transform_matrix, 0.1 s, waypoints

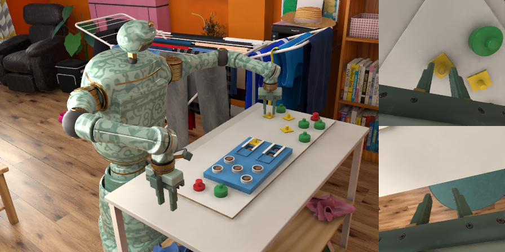R 643 -360 106, 0 0 -100, 100 -1 0, 41. L 480 536 36, 0 0 -100, 87 50 0, 31. Base. Camera 1309 -978 786, -60 67 -43, 76 65 -6
right matrix: 0.005 1.000 0.001 0.643 1.000 -0.005 0.000 -0.360 0.000 0.001 -1.000 0.106; gripper: 0.041
left matrix: -0.495 0.869 -0.004 0.480 0.869 0.495 0.001 0.536 0.003 -0.003 -1.000 0.036; gripper: 0.031
base: 0.000 0.000 0.000

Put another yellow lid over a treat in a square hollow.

right matrix: 0.006 1.000 -0.002 0.643 1.000 -0.006 -0.001 -0.360 -0.001 -0.002 -1.000 0.106
left matrix: -0.500 0.866 -0.005 0.481 0.866 0.500 0.010 0.535 0.011 0.001 -1.000 0.034
